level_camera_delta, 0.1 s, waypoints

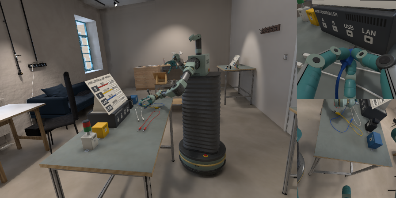R 250 206 2070, -43 49 -75, -87 -1 50, 142, tips 0 -82 147, 71 41 147, -71 41 147. L -108 455 1488, -83 20 -52, -56 -36 75, 10, tips 0 17 148, 10 3 145, -11 2 145. Base. Camera 546, -2 27 96, 100 9 0

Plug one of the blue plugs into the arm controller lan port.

R501500501500500500500 L463508481474517495510t500496499i471507479m529506480 B501499500
